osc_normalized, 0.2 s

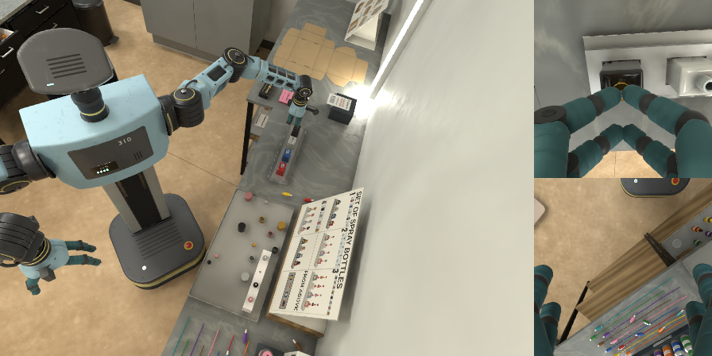R 357 -205 398, 0 0 -100, 0 100 0, 112, tips 19 -66 131, 19 66 131, -19 66 131, -19 -66 131. L 43 731 94, 1 2 -100, 59 -81 -1, 0, tips 21 7 129, 19 -9 129, -19 -6 129, -19 6 129. Base. Camera 711 16 1198, -37 35 -86, 51 85 13

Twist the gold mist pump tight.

[0.001, 0.010, 0.001, 0.000, 0.000, 0.000, -1.00, 0.000, 0.000, 0.000, 0.000, 0.000, 0.000, 0.000, 0.000, 0.000, 0.000, 0.000, 0.000, 0.006, 0.008, 0.031, 0.000, 0.000, 0.000, 0.24, 0.000, 0.182, 0.018, 0.000, -0.187, 0.025, 0.000, -0.194, 0.025, 0.000, 0.196, 0.025, 0.000, 0.000, 0.000]
